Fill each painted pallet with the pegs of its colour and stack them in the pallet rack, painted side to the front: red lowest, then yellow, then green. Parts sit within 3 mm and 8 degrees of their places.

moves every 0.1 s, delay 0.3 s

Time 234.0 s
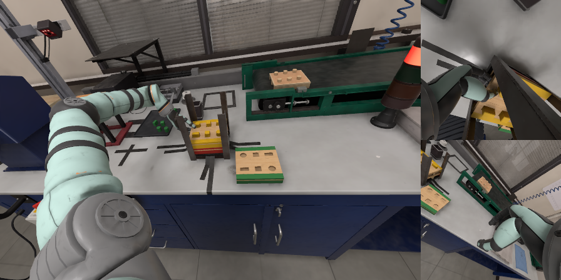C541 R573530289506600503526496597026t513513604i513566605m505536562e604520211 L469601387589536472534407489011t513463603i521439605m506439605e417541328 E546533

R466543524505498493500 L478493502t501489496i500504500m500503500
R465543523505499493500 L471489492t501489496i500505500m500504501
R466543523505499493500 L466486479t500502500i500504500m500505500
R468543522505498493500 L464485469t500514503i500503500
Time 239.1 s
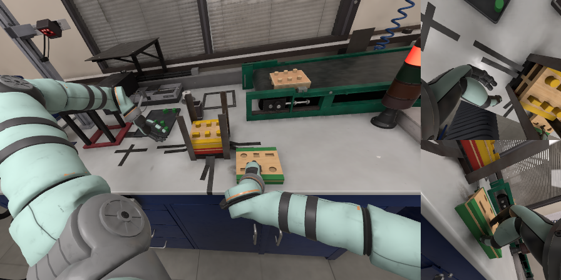C542 R524618329541587528509465593013t514522604i513559605m506536558e563565253 L442594372587541472539409488021t513477604i521444605m506444605e409522313 E546533

Rm500501498
R500496499 L501496498
R500486499 L505487496
R501474499e503484502 L511476495
R502465499500499500500e505478502 L518462492
R504460500500498500500e508478500 L523451490
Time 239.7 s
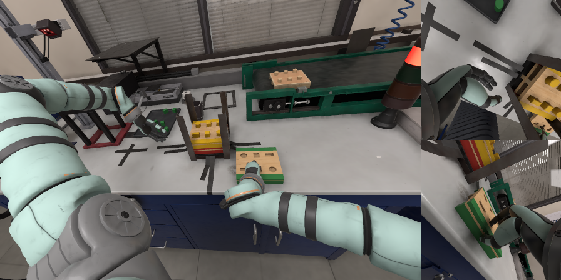C542 R524617329541587528509465593013t514523604i513560605m506537554e563565253 L442594372587541472539409488021t513477604i521444605m506444605e409521313 E546533

R510455503500496500500e514475497 L526446489
R518450508500493500500e520471494 L527444489
R524447512500491500500e523470491 L527444489
R527445513501490500500e523470488 L526445489
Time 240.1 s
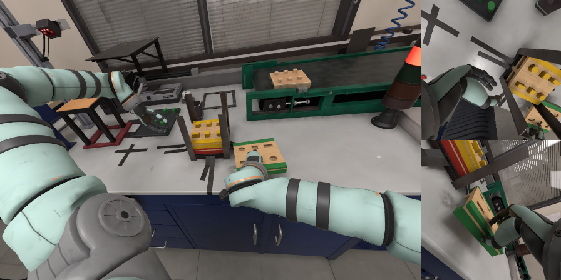C542 R525604330540587528508466594013t511523604i514560605m506537553e566557253 L450579370587541473539409488021t513477604i521444605m506444605e408515307 E546533

R528443513501490500500e520471487 L525446490
R527443513501490500500t508532485i504465484m500500499e517475487 L523450490
R526446512501490500500e513477488 L518461491
R525450511501491500500 L513473494
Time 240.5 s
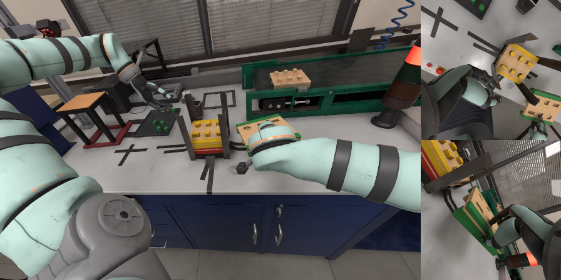C542 R535582335536587533496466594013t510524604i514560605m506537553e576543249 L461555365587541473540409488021t513477604i521444605m506444605e409508302 E546533

R519459509501492500500 L506485497
R513472505501494500500 L501494498
R507484502501497500500
hold
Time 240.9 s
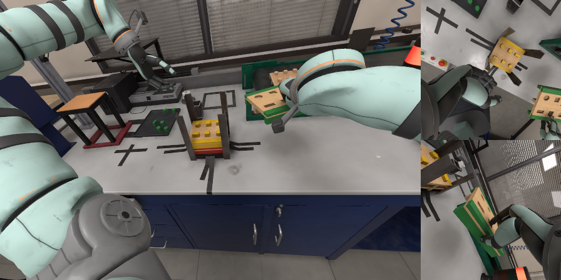C542 R546559341531587538482466592013t512523604i514560605m506537553e582532244 L470538362587541472539409488021t513477604i521444605m506444605e411506302 E546533

L500499498
R500498498501500500500
R500498498
B500503506
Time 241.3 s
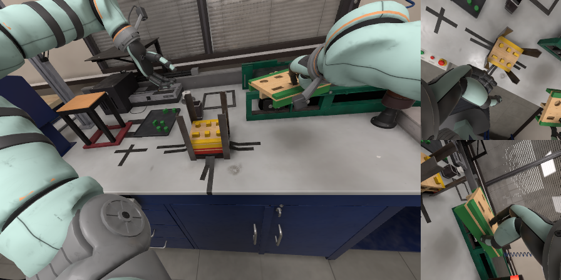C542 R550551343528587540477466591013t513523604i514560605m506537552e582530242 L470537362587541472539409488021t513477604i521444605m506444605e411506302 E546533

B500509518
B499515530
B498521541
B498526551
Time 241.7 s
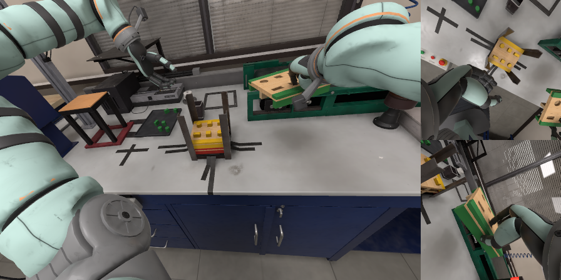C541 R550551344528587540477465591013t513523604i513560605m506537552e582530242 L470537362587541472539409488021t513477604i521444605m506444605e411506303 E546533

B498530560
R499498498 B497533567
Rt506533484 B496536572
B496538574
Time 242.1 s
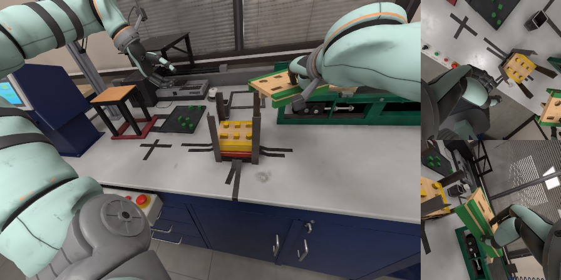C542 R550551344529587540477466591013t513523604i513560605m506537552e584530239 L470537362587540472539409488021t513477604i521444605m506444605e414506303 E546533

B497538575
B497537574
B496535570
B497533565
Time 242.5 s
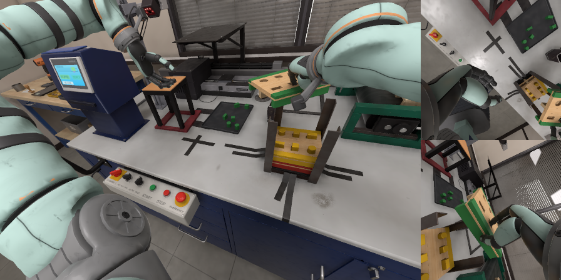C542 R550551343529587540477466591013t514523604i513560605m506537552e585530238 L470537362587540472539409488021t513477604i521444605m506444605e415506302 E546533

B498529557
B498524548
B498519538
B499513527
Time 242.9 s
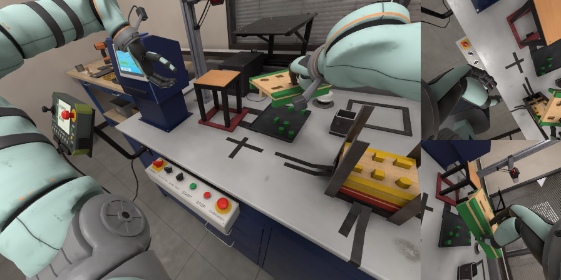C542 R550551343529587540476466591013t514523604i513560605m506537552e585530238 L470537362587540472538408488021t513477604i521444605m506444605e415506302 E546533

B500507514
hold
hold
hold
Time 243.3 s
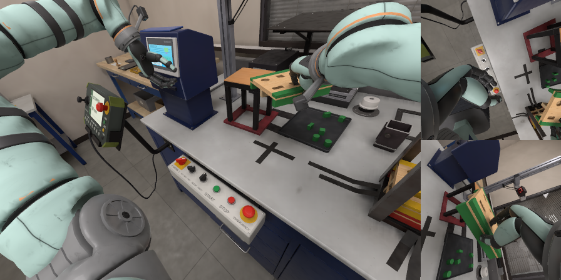C542 R550551343529587540476466591013t515523604i513560605m506537552e585530240 L470537362587540472538408488021t513477604i521444605m506444605e413506301 E546533

hold
hold
hold
hold
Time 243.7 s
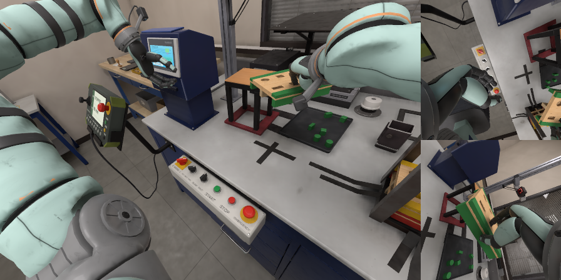C541 R550551343528587540477466591013t515523604i513560605m506537552e582530242 L470537362587541472539409488021t513477604i521444605m506444605e411506302 E546533

hold
Rt504532485
hold
R499504498
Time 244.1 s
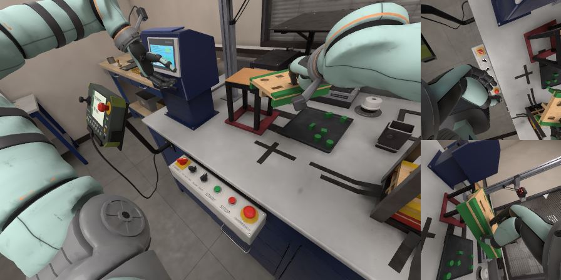C542 R550551343529587540477466591013t515523604i513560605m506537552e583530242 L470537362587540472539409488021t513477604i521444605m506444605e411506302 E546533

R499515498
R500529497
R500543496
R500551497
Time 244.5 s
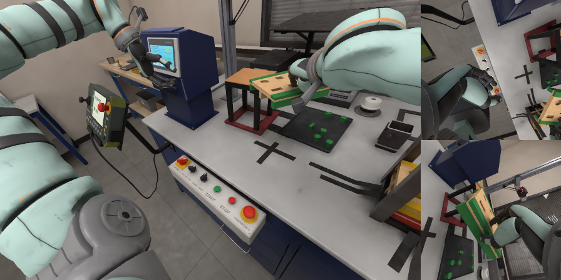C542 R550554343529587540477466591013t515523604i513560605m506537552e583531242 L470537362587540472539409488021t513477604i521444605m506444605e411506302 E546533

R500554497
R500556496e502535501
R499556496e499535500
R499555496e497537500
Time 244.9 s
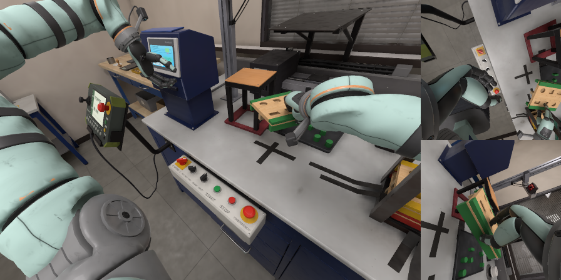C542 R550574343529587540477466591013t515523604i513560605m506537552e585541243 L470537362587540472539409488021t513477604i521444605m506444605e411506302 E546533

R500554497e495537499
R500549498e493533499
R500537498
R499526498
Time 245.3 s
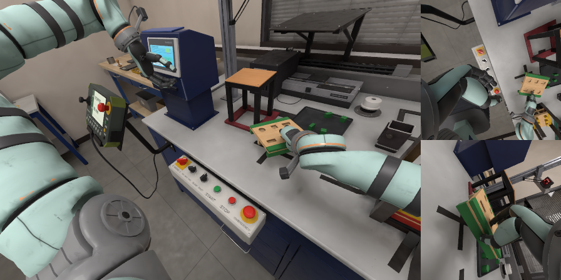C542 R550600342529587540477466591013t515523604i513560605m506537552e586557242 L470537362587540472539409488021t513477604i521444605m506444605e411506302 E546533

R500517498t502532485i505465483
R500509498
R500502498
hold
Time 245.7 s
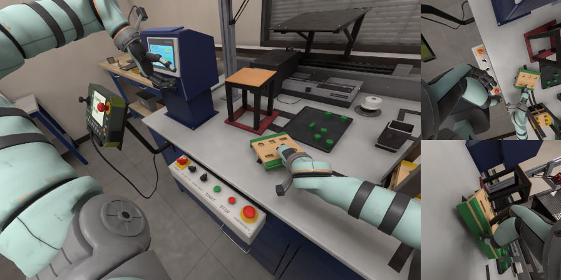C542 R550616342528587540477466591013t515523604i513560605m506537552e583569242 L470537362587540472539409488021t513477604i521444605m506444605e411506302 E546533

hold
R500499499499500500500t500517494i502481494
R500498498t500501500i500500501
R501497498t500499500i500501500
R501496499t500499500i500502500
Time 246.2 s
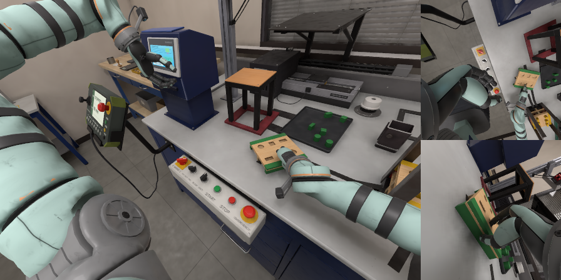C542 R550618342528587541476465591013t515523604i513560605m506537552e582572242 L470537362587540472539409488021t513477604i521444605m506444605e411506302 E546533

R500491499t500499500i500502500
R499484498t500498500i500502500
R499474498t499492500i500506500m500499504
R500467499t499493500i500504500m500499506
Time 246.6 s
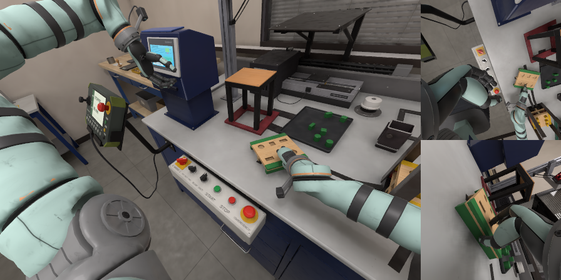C542 R550617342528587540476466591017t515520604i513562606m506537552e583571242 L470537362587540472539409488021t513477604i521444605m506444605e411506302 E546533

R500467499t499495500i500501500m500499507e503477503
R500473498t499498500m500500505
R500484498m500500504
Rt499500500
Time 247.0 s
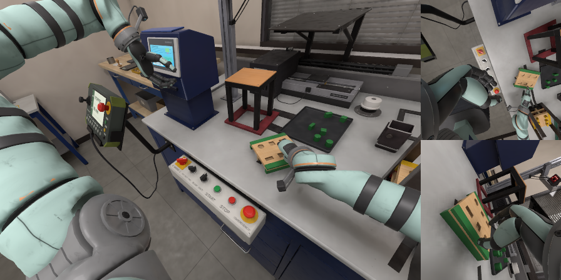C542 R550607342528587540476466591025t514514604i513567606m506536556e584565242 L470537362587540472539409488021t513477604i521444605m506444605e411506302 E546533

R500497499
hold
hold
hold
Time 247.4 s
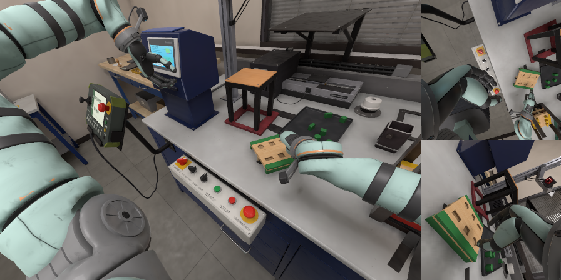C542 R550601342528587540476466591026t513512604i513566606m506536562e586560242 L470537362587540472539409488021t513477604i521444605m506444605e411506302 E546533

hold
R499499499
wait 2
R500498498
hold
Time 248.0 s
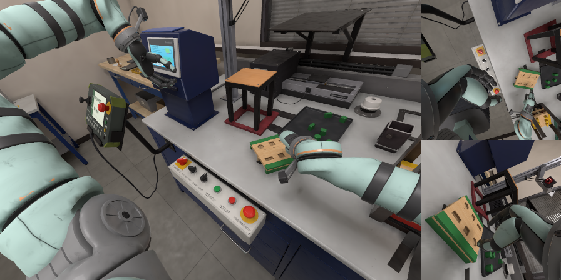C542 R550601342528587540476466591026t513513604i513566606m506536562e585560243 L470537362587540472539409488021t513477604i521444605m506444605e411506302 E546533

Rt500499500i500501500m500500501
Rt500495501i501507501m499501510
Rt500486501i504515501m498513530
Rt500481500i505519499m499532539
Rt500483498i505515497m501549530
Ri504508498m502540513
Rm501524502
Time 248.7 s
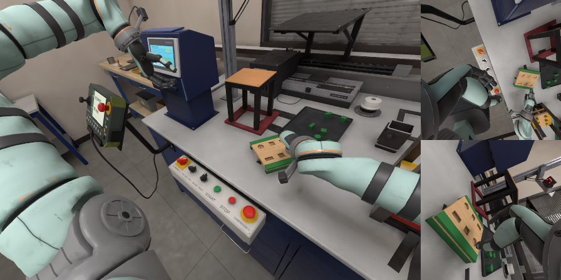C542 R550601342528587540476466591037t513507605i514574607m505537576e585560243 L470537362587540472539409488021t513477604i521444605m506444605e411506302 E546533

Rm500509499
hold
R503497492499501501500t500505501i500494501m500494500 L500493498
R507495482497504503500t500510501i500488501m500488500 L500484498
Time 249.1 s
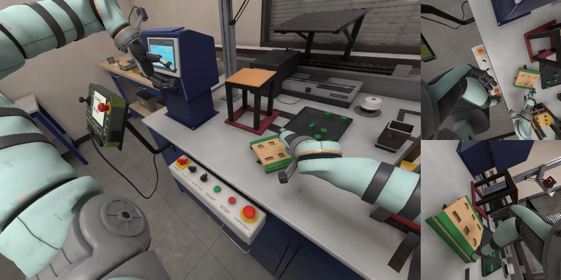C542 R550601342528587540476466591081t513490603i520588605m505586606e585560243 L470537362587540472539409488021t513477604i521444605m506444605e411506302 E546533

R511494469495507506500t500514501i500488500m500488500 L500475498
R516492456494510509500t500512500i500490500m500489500e526494478 L500467498
R520491448492512510500t500511500i500489500m500488500 L501466497
R522490445491512511500t500511500i500488500m500488500 L501472497
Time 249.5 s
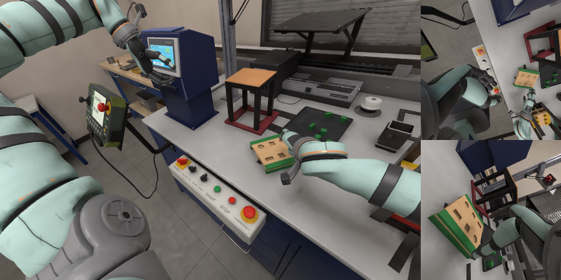C542 R551600338528588538480467592075t513495604i520582606m505583606e588560240 L470534362587540472539409488021t513477604i521444605m506444605e412506302 E546533

R522490444490513511500t500503500i500497500m500495500 L500483498
R522491444490513511500t500511499i500497500m500496499e525483465 L500492499
R521491444490513511500t500501500i500497500m500497500
R522490444490513511500t500504500i500495500m500496500 L499499498
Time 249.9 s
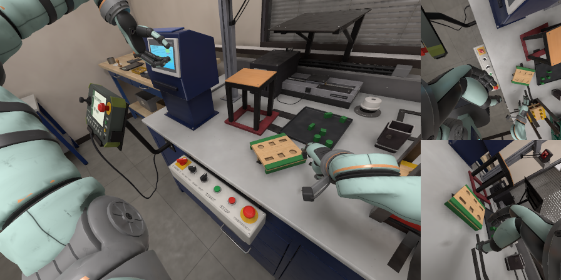C541 R559597317519595525500475597045t513510605i520567606m505568606e601557228 L470521362587541472539409488021t513477604i521444605m506444605e416503304 E546533

R524490444490513510500t501509499i500494499m500495499
R525490444491512509500t502523494i499488497m500489496 L500498497
R526490445492512509500t500502500i500499500m500498500
R528491446493512509500t499492501i500504501m500504501
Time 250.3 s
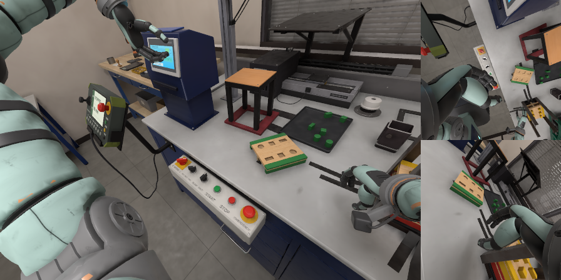C542 R568593292505599509522490597036t513515605i520563606m505563605e611550210 L470520363587540472539409488021t513477604i521444605m506444605e417503304 E546533

R530490448495511508500i501506501
R532490448496511506500m500503501
R534490449496511505500
R535490450497510505500
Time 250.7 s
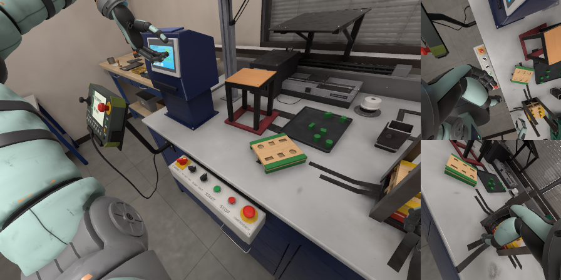C541 R578590268492600499540504592023t513523604i520559605m505559604e616542185 L470520363587540472539409488021t513477604i521444605m506444605e417503304 E546533

R536491450498510504500
R536491450498510504500
R537490451499510504500
R538489452499510503500
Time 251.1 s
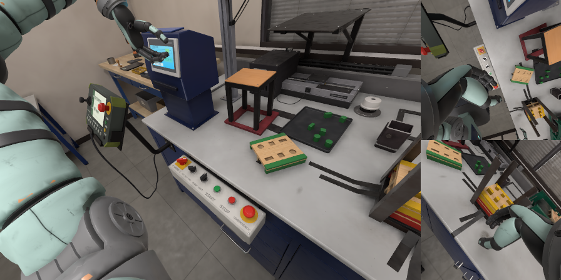C541 R593586246483599497553511584032t512517604i520561605m505562605e610535156 L470520363587540472539409488021t513477604i521444605m506444605e417503304 E546533

R539490453499509501500
R540490455499508500500
R541490457498507499500e479495484
R543490459499506498500
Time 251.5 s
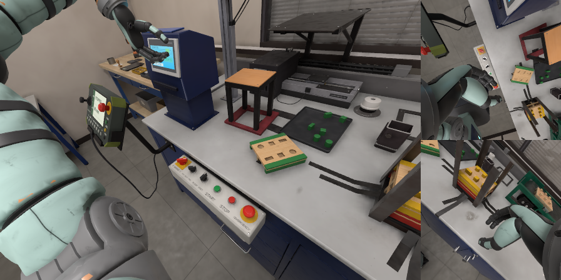C541 R609582225478597499565515575032t512517604i520561605m505562605e593526134 L470520363587540472539409488021t513477604i521444605m506444605e417503305 E546533

R544491461499505497500
R545491462499504495500
R546490464499503494500
R547490465499503493500
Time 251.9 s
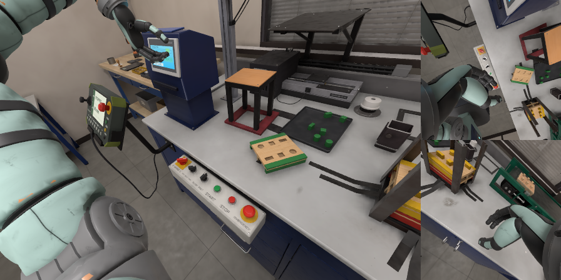C541 R627578206478598501572515567032t512517604i520561605m505562605e583523126 L470519363587540472539409488021t513477604i521444605m506444605e417503305 E546533

R547491465499503493500
R548491465498503493500
R547491466498503493500
R544491469499503493500
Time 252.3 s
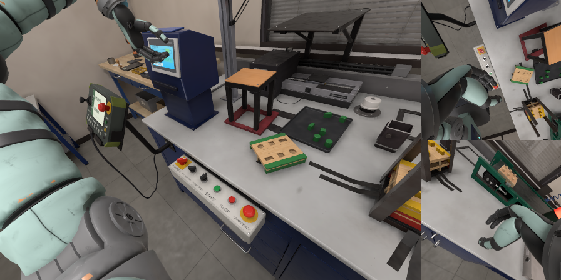C541 R648574190486599502577510563032t512517604i520561605m505562605e581522125 L470519363587540472539409488021t513477604i521444605m506444605e417503305 E546533

R537492474499502493500
R527494480499502495500
R516496488499501497500
R506498496
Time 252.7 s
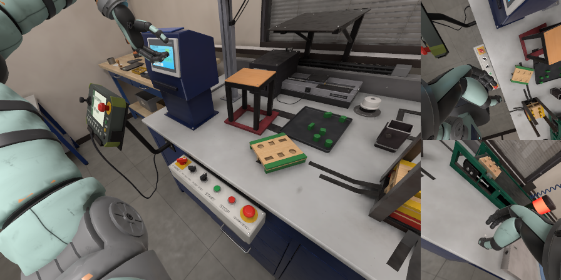C541 R669570174495600501580504560032t513517604i520561605m505562605e587525129 L470519363587541472539409488021t513477604i521444605m506444605e417503305 E546533

hold
hold
hold
hold
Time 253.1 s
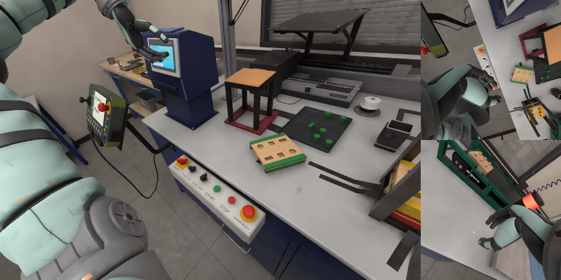C541 R677569168499600500581500559032t513517604i520561605m505562605e590526131 L470519363587541472539409488021t513477604i521444605m506444605e417503305 E546533

R499499501 L498499500
L497499501
hold
hold
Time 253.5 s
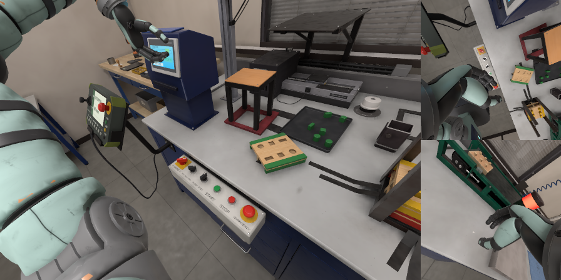C541 R677569168500600500581500559032t513517604i520561605m505562605e590526131 L470519363587541472539409488021t513477604i521444605m506444605e417503305 E546533

R499498500
hold
B500500501
B500498505
B499496511
B499494518
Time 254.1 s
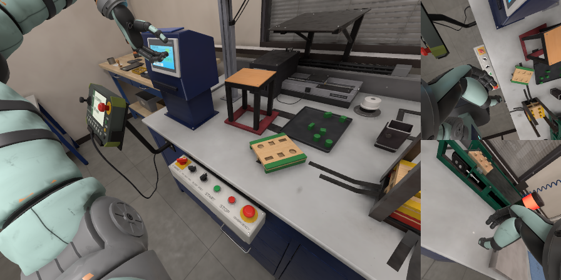C541 R677569169500600500581500559032t513517604i520561605m505562605e590526131 L470519363587541472539409488021t513477604i521444605m506444605e417503305 E546533

B499491524
B498489531
B498487537
R499499499 B498484543
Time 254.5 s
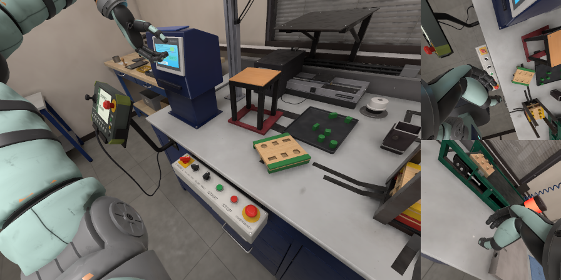C541 R677569169500600500581500559032t513517604i520561605m505562605e590526131 L469520363587540472539409488021t513477604i521444605m506444605e417503305 E546533

L499499499 B497482548
B497481554
B497479559
B497477563
